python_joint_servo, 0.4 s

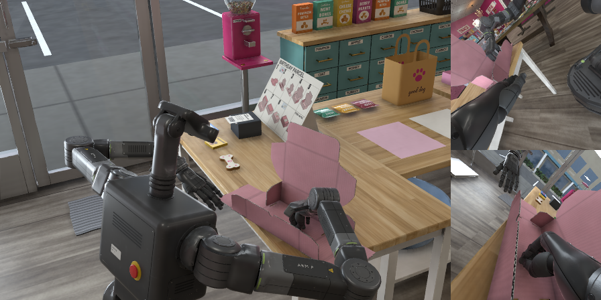R joints 83 41 -69 104 88 -58 -17, 519 -55 776, 4 11 -99, 29 95 12, 0, tips 12 48 122, 21 47 124, 4 51 124, -12 51 121, -28 53 109. L joints 72 90 -67 120 121 -56 -61, 380 300 760, 2 -8 -100, -22 97 -8, 30, tips 55 -104 74, 27 -143 97, 4 -153 102, -17 -142 101, -40 -123 85. Torso joints 130. Base. Camera -462 -968 1738, 55 70 -45, 77 -64 -5
right.servo_j([1.454, 0.722, -1.197, 1.820, 1.530, -1.012, -0.288])
right.gripper.move(0.000)
right.move_thumb(0.012, 0.048, 0.122)
right.move_index(0.021, 0.047, 0.124)
right.move_middle(0.004, 0.051, 0.124)
right.move_ring(-0.012, 0.051, 0.121)
right.move_little(-0.028, 0.053, 0.109)
left.servo_j([1.260, 1.578, -1.173, 2.092, 2.119, -0.982, -1.068])
left.gripper.move(0.030)
left.move_thumb(0.055, -0.104, 0.074)
left.move_index(0.027, -0.143, 0.097)
left.move_middle(0.004, -0.153, 0.102)
left.move_ring(-0.017, -0.142, 0.101)
left.move_little(-0.040, -0.123, 0.085)
torso.move(0.130)
base.move(0.000, 0.000, 0.000)

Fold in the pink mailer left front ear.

right.servo_j([1.440, 0.718, -1.211, 1.815, 1.515, -1.006, -0.292])
right.move_thumb(0.019, 0.073, 0.107)
right.move_index(0.019, 0.032, 0.117)
right.move_middle(0.005, 0.043, 0.121)
left.servo_j([1.256, 1.503, -1.162, 2.149, 2.011, -0.938, -0.918])
left.move_index(0.028, -0.143, 0.097)
left.move_middle(0.004, -0.154, 0.101)
left.move_ring(-0.018, -0.145, 0.097)
torso.move(0.129)
